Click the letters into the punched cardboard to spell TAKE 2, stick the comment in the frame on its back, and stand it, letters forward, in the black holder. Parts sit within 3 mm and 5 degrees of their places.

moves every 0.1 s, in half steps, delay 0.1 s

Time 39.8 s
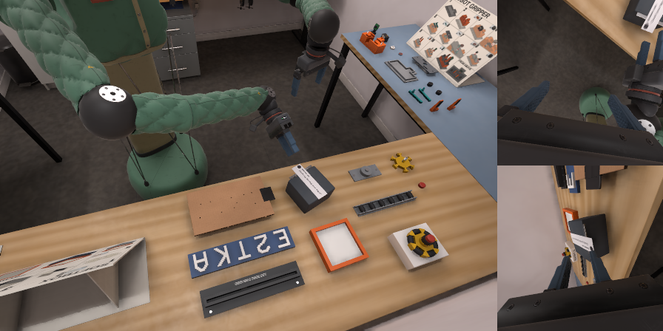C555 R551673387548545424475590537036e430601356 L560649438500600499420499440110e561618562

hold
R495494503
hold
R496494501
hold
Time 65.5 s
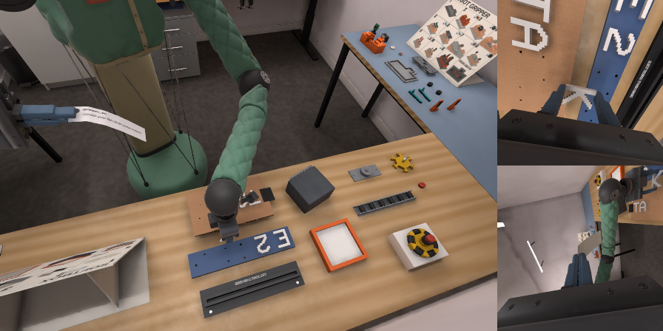C555 R429583337594521527480598493000e257585348 L496690330502600498528498404053e518652452

L503500607e532532574
L502508590e524528562
L503516564
L503512535
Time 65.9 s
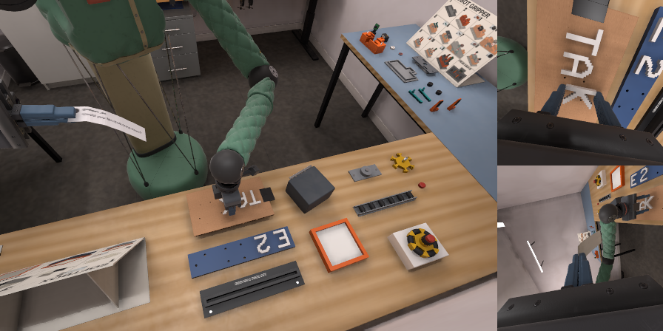C555 R429583336594521527480598494000e257585349 L497692345501600499528498404053e525659468

hold
L501498504
hold
hold
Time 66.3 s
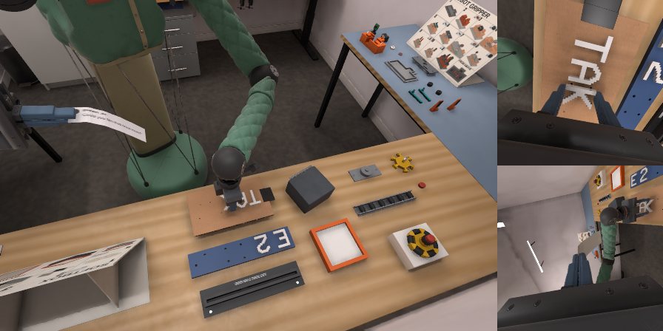C555 R429583336594521527480598494000e257585348 L497693347501600499528499404053e525660469

hold
L500504502
L500510500
L500508498
hold
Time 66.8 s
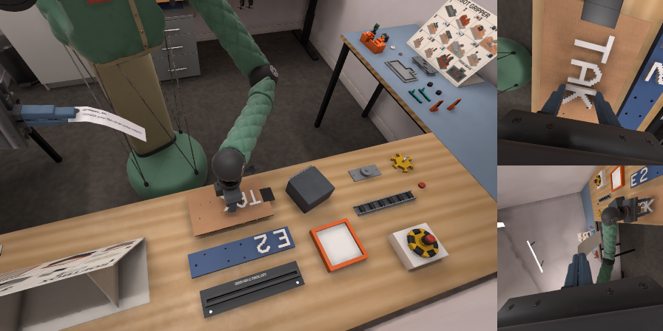C555 R429583336594521527480598494000e257585348 L497695346501600499528499404053e524660469

L502498500
L504496501
L505496503
L503496507
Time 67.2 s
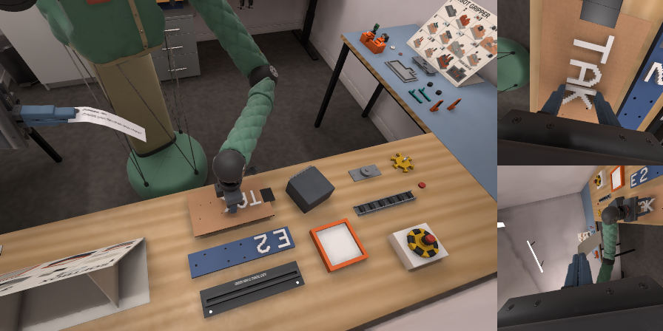C555 R429583336594521527480598494000e257585348 L498695346501600499528499404053e524660469

L498498508
L496500507
L497506504
L500510498
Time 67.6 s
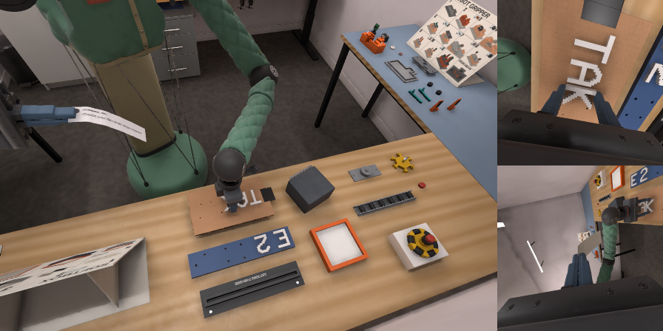C555 R429583336594521527480598494000e257585348 L497696347501600499528499404053e524660470

L500508498
hold
L498496502
L498488502
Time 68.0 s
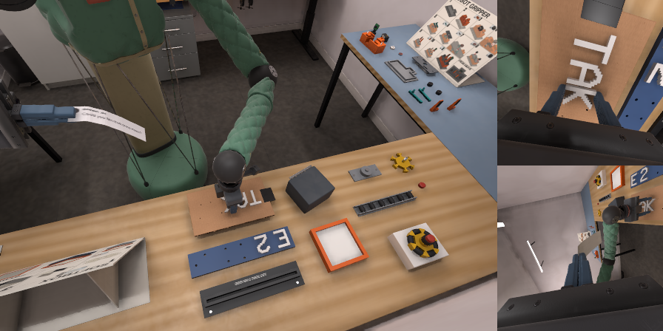C555 R429583336594521527480598494000e257585348 L497696346501600499528499404053e524660469

hold
L499490504
hold
hold
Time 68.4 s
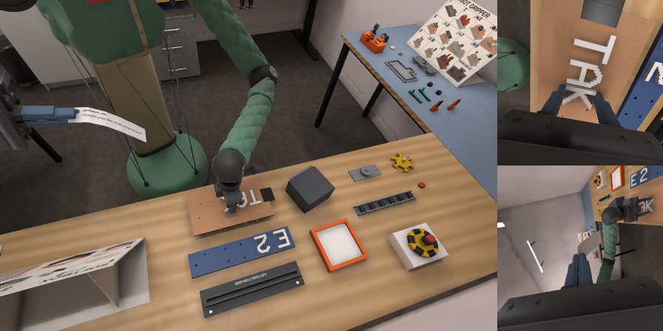C555 R429583336594521527480598494000e257585348 L497695346501600499528499404053e524660469

hold
hold
L502500502
L502504502500500500517
hold
